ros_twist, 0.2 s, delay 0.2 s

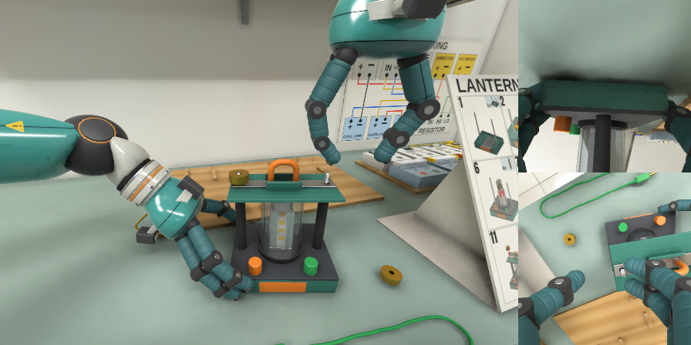R 377 -189 1010, 1 0 -100, 39 92 1, 38, tips 0 -28 145, 12 27 147, -12 27 147. L 434 -63 844, -20 -69 -69, 96 -28 0, 103, tips 0 60 146, 12 -60 147, -12 -60 147. Base. Head -16 24. Camera 197 -25 1077, 88 -25 -41, -27 -96 0

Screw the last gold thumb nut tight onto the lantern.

right_twist: {linear: {x: -0.049, y: -0.100, z: -0.074}, angular: {x: 0.03, y: -0.02, z: 1.72}}
right_gripper: {position: 0.038}
right_thumb: {thumb_x: 0.000, thumb_y: 0.000, thumb_z: 0.000}
right_index: {index_x: 0.000, index_y: 0.000, index_z: 0.000}
right_middle: {middle_x: 0.000, middle_y: 0.000, middle_z: 0.000}
left_twist: {linear: {x: 0.000, y: 0.000, z: 0.000}, angular: {x: 0.00, y: 0.00, z: 0.00}}
left_gripper: {position: 0.089}
left_thumb: {thumb_x: 0.000, thumb_y: 0.000, thumb_z: 0.000}
left_index: {index_x: 0.000, index_y: 0.000, index_z: 0.000}
left_middle: {middle_x: 0.000, middle_y: 0.000, middle_z: 0.000}
cmd_vel: {linear: {x: 0.000, y: 0.000}, angular: {z: 0.00}}
head: {pan: 0.00, tilt: 0.00}
